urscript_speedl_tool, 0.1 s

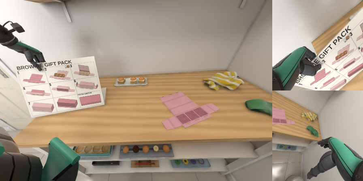R 491 96 -79, 0 100 0, 47 0 89, 96, tips 15 -12 123, 21 106 124, 4 106 125, -13 107 122, -28 104 102. L -543 171 474, -1 98 -21, 0 -21 -98, 0, tips 16 -44 123, 20 -56 125, 4 -55 124, -12 -54 120, -28 -54 109. Base. Head 28 30. Camera 414, -4 60 80, 100 7 0

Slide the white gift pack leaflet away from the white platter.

speedl(in_tool([0.000, 0.000, 0.000, 0.00, 0.00, 0.00]), a=5) # right
rq_move(0) # right
set_thumb([0.000, 0.000, 0.000]) # right
set_index([0.000, 0.000, 0.000]) # right
set_middle([0.000, 0.000, 0.000]) # right
set_ring([0.000, 0.000, 0.000]) # right
set_little([0.000, 0.000, 0.000]) # right
speedl(in_tool([-0.068, 0.003, -0.016, 0.00, 0.00, 0.00]), a=5) # left
rq_move(255) # left
set_thumb([0.000, 0.000, 0.000]) # left
set_index([0.000, 0.000, 0.000]) # left
set_middle([0.000, 0.000, 0.000]) # left
set_ring([0.000, 0.000, 0.000]) # left
set_little([0.000, 0.000, 0.000]) # left
set_base([0.000, 0.000, 0.00])
set_head([0.00, 0.00])
